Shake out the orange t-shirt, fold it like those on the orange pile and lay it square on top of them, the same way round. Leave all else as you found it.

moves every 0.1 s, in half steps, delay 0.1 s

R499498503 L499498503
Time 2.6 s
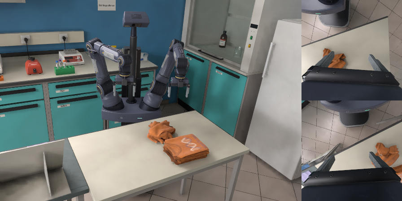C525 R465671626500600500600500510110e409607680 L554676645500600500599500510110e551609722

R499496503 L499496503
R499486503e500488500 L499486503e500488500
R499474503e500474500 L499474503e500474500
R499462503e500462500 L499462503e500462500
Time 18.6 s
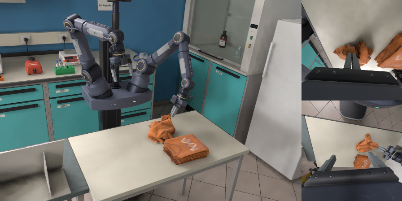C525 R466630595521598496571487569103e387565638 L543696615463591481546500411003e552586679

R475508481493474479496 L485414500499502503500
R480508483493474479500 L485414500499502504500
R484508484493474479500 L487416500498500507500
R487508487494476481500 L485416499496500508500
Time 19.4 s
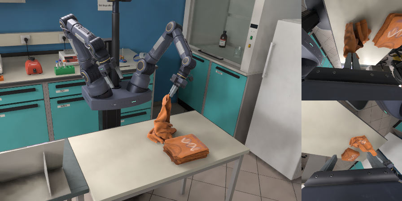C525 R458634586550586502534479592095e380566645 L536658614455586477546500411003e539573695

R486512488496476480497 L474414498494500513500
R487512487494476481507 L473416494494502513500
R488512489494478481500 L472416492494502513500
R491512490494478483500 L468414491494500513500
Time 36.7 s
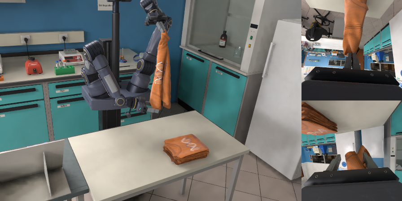C525 R519675596595525516484500599070e426592593 L520565609544558431585500553003e524566713

R505498503
hold
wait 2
R498500501500498500486
hold
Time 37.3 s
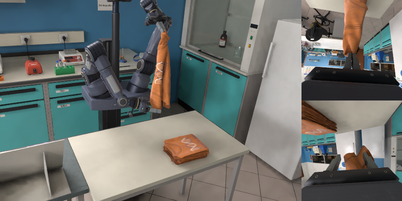C525 R522675596595525516484500599070e428592593 L520565609544558431585500553003e524566713

hold
R499498503
hold
hold
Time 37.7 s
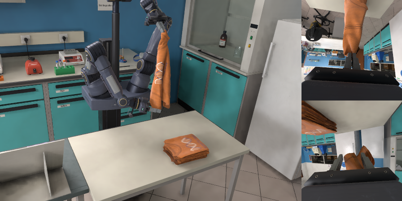C525 R522675596595525517483500599056e428592593 L520565609544558431585500553003e524566713

R499498503500500500486
hold
hold
hold
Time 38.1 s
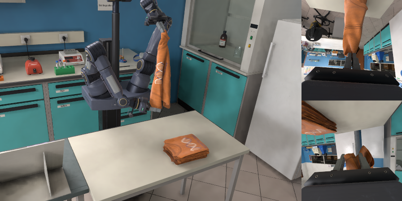C525 R522675596595525517483500599042e428592593 L520565609544558431585500553003e524566713

R498498501497500499490
R498498501497500499490
R499500503500500500494
hold
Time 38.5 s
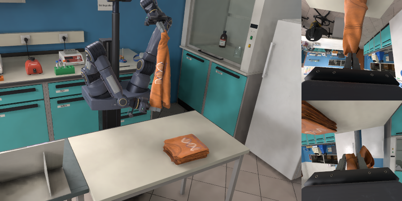C525 R522675596595525516483501599032e428592593 L520565609544558431585500553003e524566713

hold
hold
R498498501
hold
R498498501500500500490
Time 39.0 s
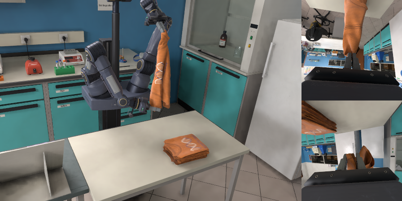C525 R522675596595525516483500599026e428592593 L520565609544558431585500553003e524566713

R499498503500500500490
R499498503500500500497
hold
hold
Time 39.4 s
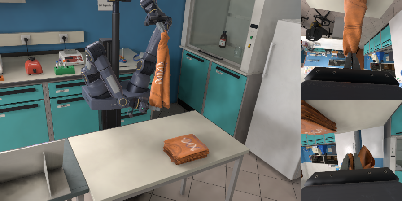C525 R522675596595525517483500599013e428592593 L520565609544558431585500553003e524566713

hold
R500498500500500500493
R500498500500500500493
hold
R499500503
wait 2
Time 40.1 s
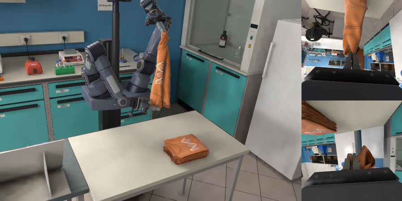C525 R522675596595525517483500599004e428592593 L520565609544558431585500553003e524566713

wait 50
R486490496499500503500 L501500504499496504500
R472480492496500508500 L504500507501490510500
R455468485495498512500 L507502510504486518500
R445462480494496514500 L511504513507482521500
